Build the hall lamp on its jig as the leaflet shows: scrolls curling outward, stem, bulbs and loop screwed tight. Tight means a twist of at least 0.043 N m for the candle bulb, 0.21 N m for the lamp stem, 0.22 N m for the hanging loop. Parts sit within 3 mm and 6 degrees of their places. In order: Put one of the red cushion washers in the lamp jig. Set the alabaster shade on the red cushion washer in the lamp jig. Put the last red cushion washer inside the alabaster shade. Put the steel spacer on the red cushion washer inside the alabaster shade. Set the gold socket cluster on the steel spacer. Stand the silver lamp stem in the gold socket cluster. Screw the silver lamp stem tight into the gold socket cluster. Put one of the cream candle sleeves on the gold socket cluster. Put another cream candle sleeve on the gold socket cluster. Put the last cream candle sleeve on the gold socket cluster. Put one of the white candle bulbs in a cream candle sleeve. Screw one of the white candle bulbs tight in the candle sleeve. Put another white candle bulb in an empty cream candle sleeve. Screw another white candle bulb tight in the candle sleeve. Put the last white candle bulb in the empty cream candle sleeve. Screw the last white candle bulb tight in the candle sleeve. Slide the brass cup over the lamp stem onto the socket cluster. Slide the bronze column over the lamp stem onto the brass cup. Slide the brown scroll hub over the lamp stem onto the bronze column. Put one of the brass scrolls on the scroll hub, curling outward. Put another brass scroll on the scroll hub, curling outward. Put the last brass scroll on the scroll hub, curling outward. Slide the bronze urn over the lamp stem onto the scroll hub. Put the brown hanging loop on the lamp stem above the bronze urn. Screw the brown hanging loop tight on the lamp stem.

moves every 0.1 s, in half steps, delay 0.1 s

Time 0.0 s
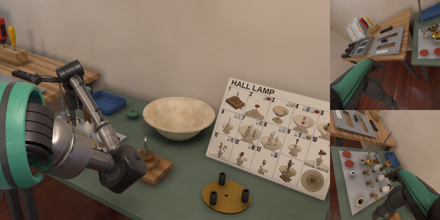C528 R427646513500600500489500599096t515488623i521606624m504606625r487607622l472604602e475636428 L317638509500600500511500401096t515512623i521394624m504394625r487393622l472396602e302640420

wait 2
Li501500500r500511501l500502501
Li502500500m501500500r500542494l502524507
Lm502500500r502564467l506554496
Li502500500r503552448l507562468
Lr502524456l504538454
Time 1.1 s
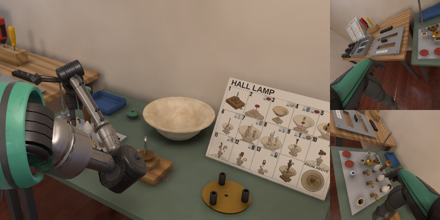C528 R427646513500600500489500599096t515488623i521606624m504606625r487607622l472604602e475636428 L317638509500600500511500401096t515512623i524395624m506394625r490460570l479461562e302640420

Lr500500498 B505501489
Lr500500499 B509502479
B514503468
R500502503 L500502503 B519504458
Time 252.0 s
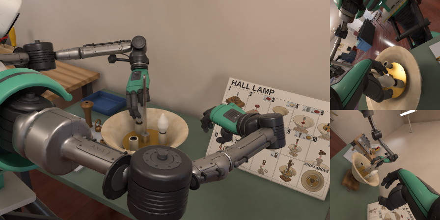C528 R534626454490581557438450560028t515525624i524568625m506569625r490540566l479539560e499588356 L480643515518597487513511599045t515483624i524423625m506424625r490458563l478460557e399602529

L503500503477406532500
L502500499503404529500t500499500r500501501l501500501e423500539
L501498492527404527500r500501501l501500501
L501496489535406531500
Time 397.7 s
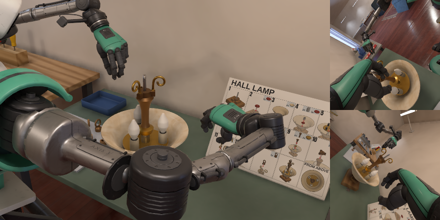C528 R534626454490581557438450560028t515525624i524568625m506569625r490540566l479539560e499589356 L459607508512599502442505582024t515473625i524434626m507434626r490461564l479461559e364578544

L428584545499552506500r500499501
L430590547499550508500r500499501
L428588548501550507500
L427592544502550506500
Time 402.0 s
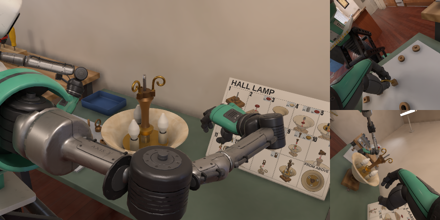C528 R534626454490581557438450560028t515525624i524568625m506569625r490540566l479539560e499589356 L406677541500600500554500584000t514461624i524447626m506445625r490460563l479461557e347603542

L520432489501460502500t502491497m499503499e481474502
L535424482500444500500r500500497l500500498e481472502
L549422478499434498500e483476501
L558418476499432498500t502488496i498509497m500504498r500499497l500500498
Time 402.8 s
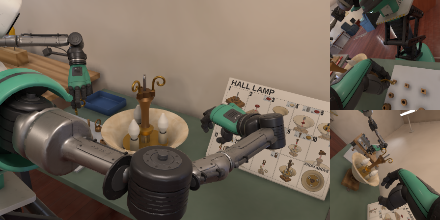C528 R534626454490581557438450560028t515525624i524568625m506569625r490540566l479539560e499589356 L425644533499600501476499597000t514460624i524447626m506446624r491459557l479459552e342594543

L561414471499440498500t503487495m500504498r499499499e503470503
L560414469499440498500e505466503
L557414469499440498500
L561418471502440499500
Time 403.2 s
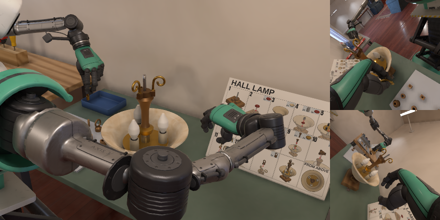C528 R534626454490581557438450560028t515525624i524568625m506569625r490540566l479539560e499589356 L438626526499600500436500577000t514460624i524446626m506446624r490458556l478459551e343588543

L567420474502438499500
L571424473499438498500
L576426470499438498500
L579434467502436499500e564444497
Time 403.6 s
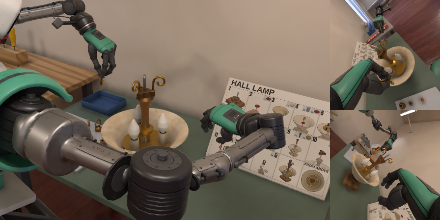C528 R534626454490581557438450560028t515525624i524568625m506569625r490540566l479539560e499589356 L452609520499600499409500541000t514460624i524446626m506446624r490458556l478459551e349581544

L580444466502434499500e572438490
L585458465502432499500e587440484
L589476464502430499500e597442473
L580498466502432499500
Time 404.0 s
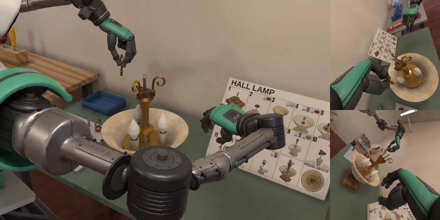C528 R534626453490581557438450560028t515525624i524568625m506569625r490540566l479539560e499588356 L470599513500600500400500493000t514460624i524446626m506446624r490458556l478459551e365569542

L564516471502438499500
L536530484502456499500
L512532496502476499500
L500522503500490500500
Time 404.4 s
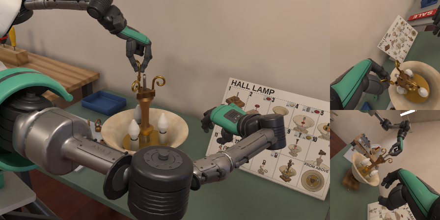C528 R535626453490581557438450560028t515525624i524568625m506569625r490540566l479539560e499588356 L482602508500600500410500457000t514460624i524446626m506446624r490458556l478459551e382562536

hold
hold
hold
L500500497502504499500
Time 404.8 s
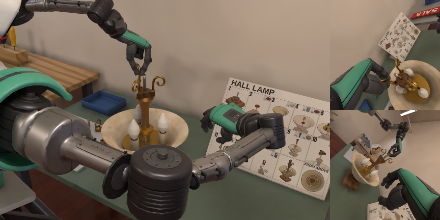C528 R534626454490581557438450560028t515525624i524568625m506569625r490540566l479539560e499588356 L481604508500600500411500454000t514460624i524446626m506446624r490458556l478459551e383563536

L499502496502508496500
L499502498501510494500
L499502498501510494500
L500504497502512493500i497511495m500503499r500499499
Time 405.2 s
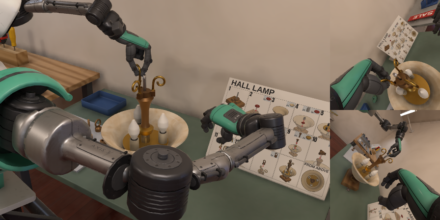C528 R534626453490581557438450560028t515525624i524568625m506569625r490540566l479539560e499588356 L482604508503600500409503459000t514460624i524446626m506446624r490458556l478459551e381564537

L500504497502512493500
L500504497501510494500
L500502497501508494500
L500500500500504497500
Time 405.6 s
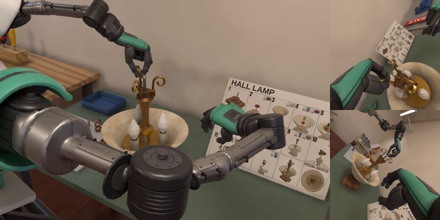C528 R534626453490581557438450560028t515525624i524568625m506569625r490540566l479539560e499588356 L482605507508600501406507467000t514460624i523446626m507445625r490457556l478459551e379566538

hold
hold
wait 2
L500502497503498500500
L500504497504498502500
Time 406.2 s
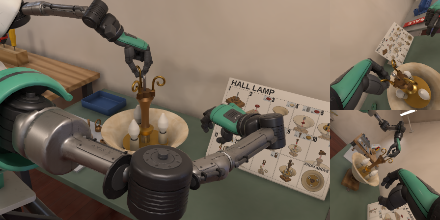C528 R534626453490581557438450560028t515525624i524568625m506569625r490540566l479539560e499588356 L482605507508600501406508468000t514460624i523446626m507445625r490457556l478459551e379566539

L502508499
L500510500t505487495i498511496
L500510500
L500510500
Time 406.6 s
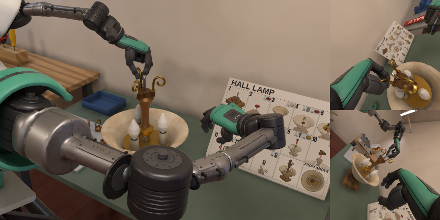C528 R534626453490581557438450560028t515525624i524568625m506569625r490540566l479539560e499588356 L482607507507600503406508467000t514460624i524446626m507446625r490457556l478459551e380566538

L500512500
L500512500
Le496494501
L499502498
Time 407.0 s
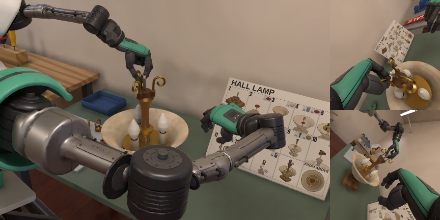C528 R534626454490581557438450560028t515525624i524568625m506569625r490540566l479539560e499588356 L482609507508600503406508467000t515460624i525447626m507446625r490457556l478459551e380567539

L500500500e501508502
Le501508502
L500500500
hold
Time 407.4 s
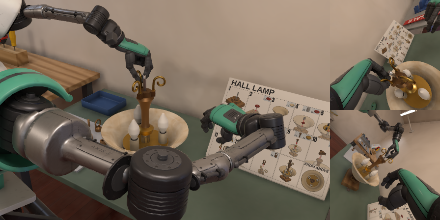C528 R534626453490581557438450560028t515525624i524568625m506569625r490540566l479539560e499588356 L482610507507600503406508467000t515460624i525447626m507446625r490457556l478459551e380567539

hold
hold
Lt502494498i498506498m500502499
L500498500t500499500i500501500m500501500
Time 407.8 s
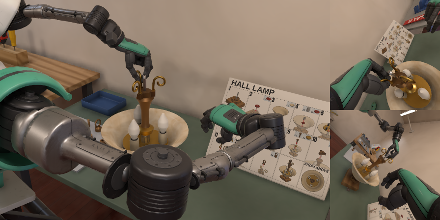C528 R534626453490581557438450560028t515525624i524568625m506569625r490540566l479539560e499588356 L482609507507600503406508467000t515460624i525447626m507446625r490457556l478459551e380567539

L500496500t500501500i500499500m500499500
L500494500t500501500i500498500m500498500
L500480500t500502500i500498500m500497500
L500462500t500502500i500497500m500497500
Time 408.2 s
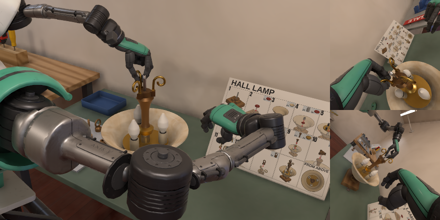C528 R534626453490581557438450560028t515525624i524568625m506569625r490540566l479539560e499588356 L482609507507600503406508467003t514462624i525445626m507444625r490457556l478459551e380567539

L497450503t501509500i500490499m500492500r500500503l500500502
L490452510t501510500i499489499m500491500r500501503l500501503
L476468530500504500500t501507500i499492499r500502507l501502506
L463492550500508500500t500503500r500501504l501502505
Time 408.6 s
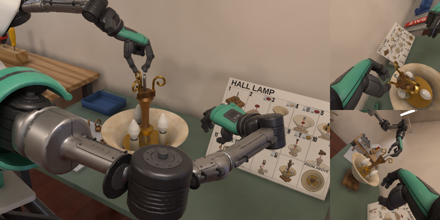C528 R534626453490581557438450560028t515525624i524568625m506569625r490540566l479539560e499588356 L482600508508600503406508467017t515469624i525437625m507437625r490458558l478459553e379564538

L456526564498516501500l500500503
L454554571500524503500r500500502l500500502e428540522
L456576564500530503500m499500500l500500502e430548518
L462586554500530503500r500500502e443550513
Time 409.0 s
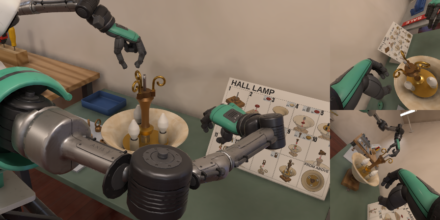C528 R534626454490581557438450560028t515525624i524568625m506569625r490540566l479539560e499588356 L473604521507600502403507478024t515472624i524434625m507434625r490459562l478460557e366570542

L467594548498530504500r500500502e452548508
L468602544498528504500e463548505
L467608542500528503500e466548502
L466612538500528503500r500501501e472548500
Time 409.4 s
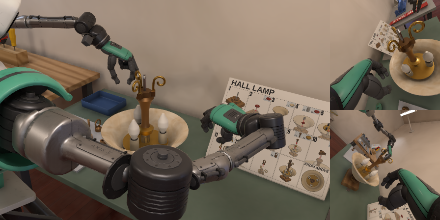C528 R534626453490581557438450560028t515525624i524568625m506569625r490540566l479539560e499588356 L465624531505600500400505500024t515473624i524434625m506434625r490459565l478461559e355580544

L468610536500528503500e480544498
L471610534501530502500e490542498
L471612534503530503500
L471612534503530503500
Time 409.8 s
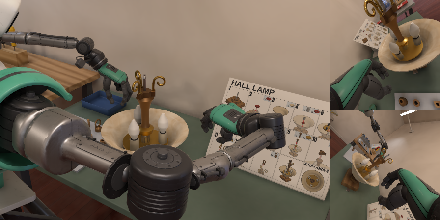C528 R534626453490581557438450560028t515525624i524568625m506569625r490540566l479539560e499588356 L459648539503600499402503521024t515473624i524434625m506434625r490460566l478461559e351590544

L472600533501528502500
L476584530501524502500
L482560525501516502500
L488540517501510502500
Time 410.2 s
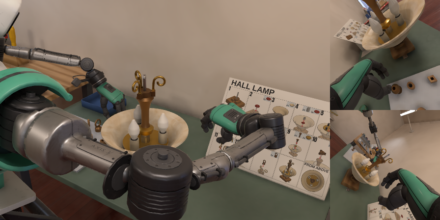C528 R534626454490581557438450560028t515525624i524568625m506569625r490540566l479539560e499588356 L453670546500600500409501541024t515473624i524434625m506434625r490460566l478461559e352600543

L495520509
hold
L500498500
hold
